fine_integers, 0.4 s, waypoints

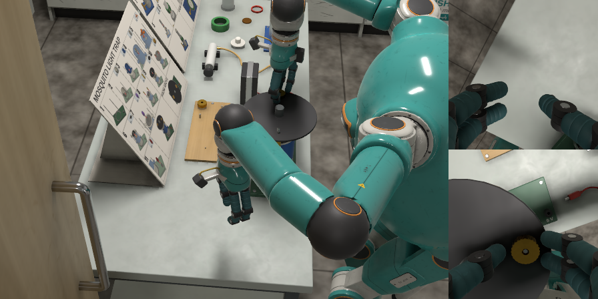R 340 23 214, 0 0 -100, -8 -100 0, 33, tips 0 -25 145, 12 25 147, -12 24 146. L 352 349 151, 0 0 -100, 68 -74 0, 30, tips 0 24 145, 12 -23 146, -12 -23 146. Base. Camera 102 1163 1140, 23 -68 -69, -95 -32 1
34039,2271,21442,-31383,1288,9,3275,0,-2540,14505,1151,2454,14683,-1152,2435,14633,35232,34910,15092,-29252,-11370,15,2952,0,2367,14527,1151,-2265,14646,-1152,-2324,14621,0,0,0

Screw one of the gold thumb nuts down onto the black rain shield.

34071,2226,21398,-31388,1442,0,1144,0,-1440,14505,1151,1175,14627,-1151,1312,14632,35218,34902,15088,-29252,-11371,15,2965,0,2356,14520,1152,-2298,14638,-1152,-2334,14615,-14,-14,2
